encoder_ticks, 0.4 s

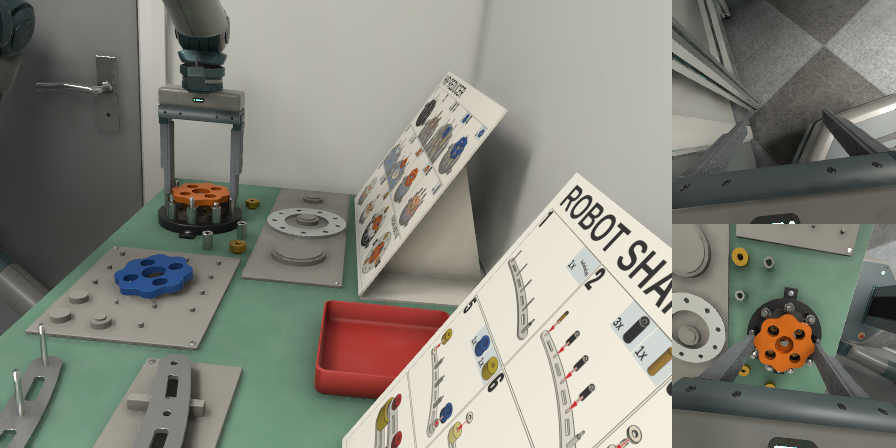R joints 113 -1 -112 102 -70 65 4, 480 108 904, 0 0 -100, -100 0 0, 98. L joints -26 5 -11 83 0 -30 1, 287 192 298, 44 -10 -89, -20 -98 1, 128. Torso joints 625. Camera 728 -851 1218, -2 94 -35, 100 5 8
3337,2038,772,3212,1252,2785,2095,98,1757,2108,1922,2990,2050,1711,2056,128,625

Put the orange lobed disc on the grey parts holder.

3357,2057,795,3198,1281,2819,2063,88,1757,2108,1922,2989,2050,1711,2056,128,625
